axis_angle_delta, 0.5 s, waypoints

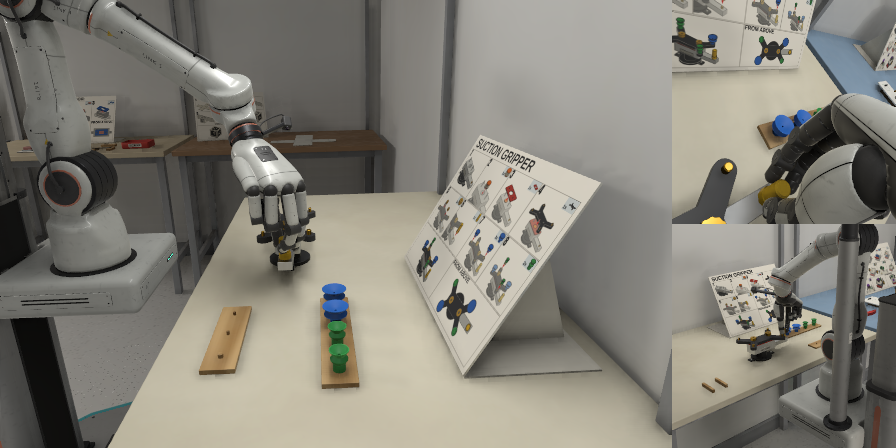R 484 -123 942, 0 0 -100, 57 -82 0, 13, tips 21 48 177, 34 83 179, 9 83 179, -14 57 94, -30 55 85. Base. Camera 559 -977 1253, 3 95 -31, 100 -4 -2

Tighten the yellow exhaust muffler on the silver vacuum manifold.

position: 0.1 0.0 0.0; rotation: 0.01 -0.01 -1.00 33.7; gripper: 0.0; thumb: 0.3 2.3 -0.9; index: -0.3 -0.9 -0.4; middle: 0.0 -0.7 -0.5; ring: 0.0 0.0 -0.8; little: 0.2 0.2 -0.6
